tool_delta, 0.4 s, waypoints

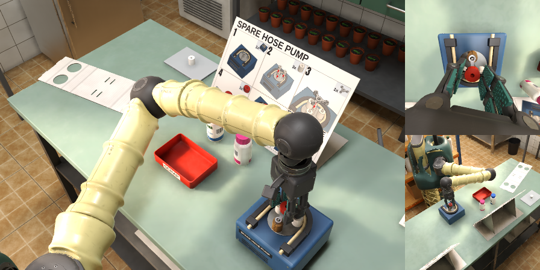R 145 802 513, 1 100 0, -46 0 89, 40. Camera 956, -4 74 67, 100 5 0

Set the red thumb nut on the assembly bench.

R501500499500500505478
